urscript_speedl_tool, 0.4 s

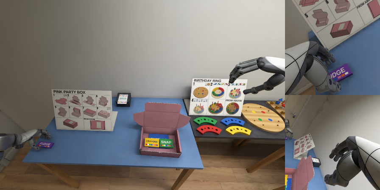R 353 261 348, -38 88 27, -72 -47 50, 48, tips 13 19 134, 25 83 135, 7 83 135, -11 84 131. L -643 753 386, 13 99 -2, -11 0 -99, 58, tips 12 -13 134, 25 -87 136, 6 -87 135, -11 -88 131. Base. Head 0 41. Camera 1591, 0 66 75, 100 0 0

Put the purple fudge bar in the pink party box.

speedl(in_tool([0.000, 0.000, 0.000, 0.00, 0.00, 0.00]), a=5) # right
rq_move(137) # right
set_thumb([0.000, 0.000, 0.000]) # right
set_index([0.000, 0.000, 0.000]) # right
set_middle([0.000, 0.000, 0.000]) # right
set_ring([0.000, 0.000, 0.000]) # right
speedl(in_tool([-0.004, 0.003, 0.029, 0.00, 0.00, 0.00]), a=5) # left
rq_move(138) # left
set_thumb([0.000, -0.013, 0.000]) # left
set_index([-0.003, 0.008, 0.000]) # left
set_middle([0.000, 0.006, 0.000]) # left
set_ring([0.000, 0.003, 0.000]) # left
set_base([0.000, 0.000, 0.000])
set_head([0.00, 0.00])
